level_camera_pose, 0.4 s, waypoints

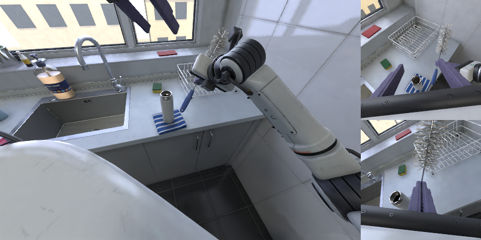R 71 237 446, -18 57 80, 89 44 -12, 2. L -59 60 422, 44 68 59, 84 -7 -54, 94. Camera 500, 0 72 70, 100 0 0
R518559362482557580589544488002 L485515356544568559584493446094

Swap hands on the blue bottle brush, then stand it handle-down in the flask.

R507548359481550584597524507000 L485501352551568552577490437094
